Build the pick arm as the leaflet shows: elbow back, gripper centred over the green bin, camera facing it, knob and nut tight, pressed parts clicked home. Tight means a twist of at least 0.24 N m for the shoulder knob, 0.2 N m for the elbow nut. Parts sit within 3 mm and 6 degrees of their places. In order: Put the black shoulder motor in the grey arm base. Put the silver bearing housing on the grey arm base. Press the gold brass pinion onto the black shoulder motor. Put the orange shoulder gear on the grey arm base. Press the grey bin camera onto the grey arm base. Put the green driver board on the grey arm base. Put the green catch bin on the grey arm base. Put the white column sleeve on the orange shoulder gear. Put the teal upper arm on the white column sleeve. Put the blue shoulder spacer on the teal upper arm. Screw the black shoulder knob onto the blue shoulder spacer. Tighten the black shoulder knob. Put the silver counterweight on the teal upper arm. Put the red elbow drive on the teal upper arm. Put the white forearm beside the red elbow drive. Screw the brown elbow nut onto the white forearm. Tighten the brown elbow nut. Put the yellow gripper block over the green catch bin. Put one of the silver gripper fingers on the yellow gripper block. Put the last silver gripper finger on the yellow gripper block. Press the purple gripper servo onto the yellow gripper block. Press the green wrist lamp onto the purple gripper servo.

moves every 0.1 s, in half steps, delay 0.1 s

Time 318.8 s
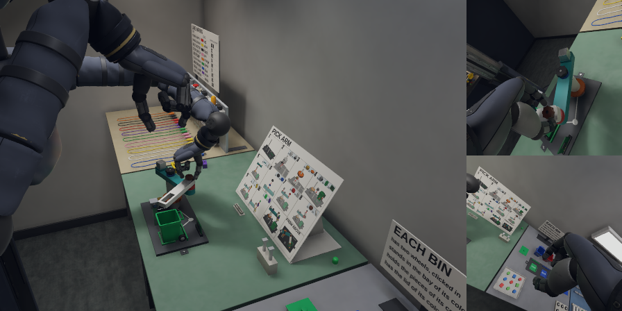C528 R473560390500600500593500537023t514521624i515574625m506543574r490540566l479539559e429564324 L466651499501600500600499501018t516476624i515431625m507456568r490459560l478460555e435578544

L498498500500396500500m500500502e458506564
L498498500500396500500m500500502l501500502
L498498500500396500500m500500502r500500502e441498572
L500498500500396500500l500500502
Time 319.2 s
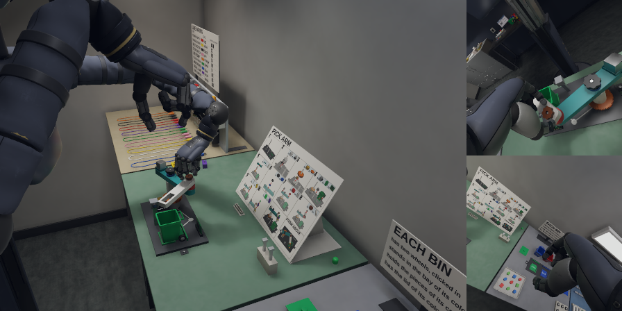C528 R473560390500600500593500537023t514521624i515574625m506543574r490540566l479539559e429564324 L466651499500600501570499571018t515477624i515430625m506456572r490459564l479461557e424579558

L502498500500396498500m500500502l500500502e433490565
L500500500500396498500r500501501
L498498500498404499500e445472546
L498500499498418499500r500501501l500500501
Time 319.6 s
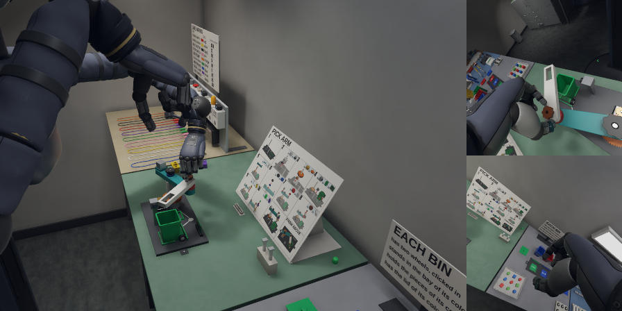C528 R473560390500600500593500537023t514521624i515574625m506543574r490540566l479539559e429564324 L467651499499600502500498600018t515477624i515430625m506457574r490459565l478461559e411576570

L500504500500428500500e477460518
L500504500500444500500
L500500498498470499500
hold
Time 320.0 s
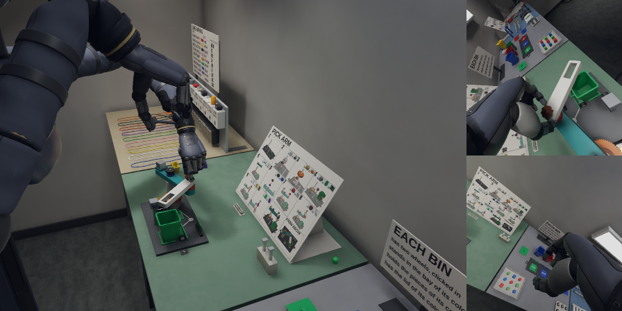C528 R473560390500600500593500537023t514521624i515574625m506543574r490540566l479539559e429563324 L466651499499600501454499589018t515477624i515430625m506457574r490460566l478461560e408569573

hold
hold
hold
Lt500496500i500503500
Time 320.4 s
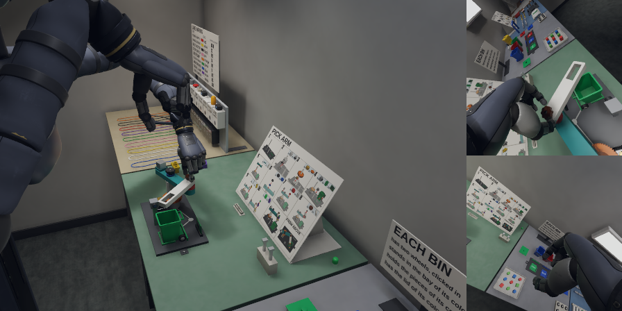C528 R473560390500600500593500537023t514521624i515574625m506543574r490540566l479539559e429563324 L466651499499600500453500588018t515477624i515430625m506457574r490460566l478461560e408569573

hold
Lt500496500
Lt500496500i500503500
Li499503500
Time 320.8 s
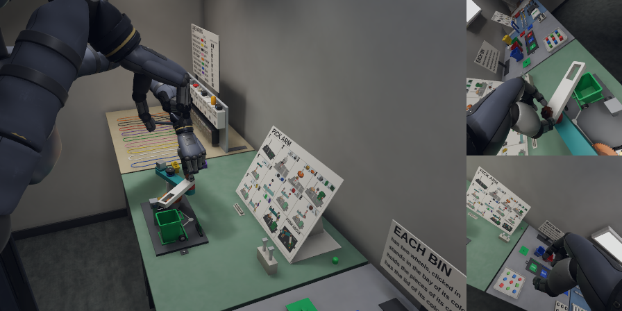C528 R473560390500600500593500537023t514521624i515574625m506543574r490540566l479539559e429563324 L466651499499600500453500588012t516472624i516433625m506457574r490460566l478461560e408569573

Lt499497500
Lt499501500i500504500
Lt501488497i502511497m500500499r500500499l501500499
Lt503473490i505526490m500500497r500500497l501500497
Lt504463483i506533483
L500500500500510502500t504467485i505531485m500500497r500500497
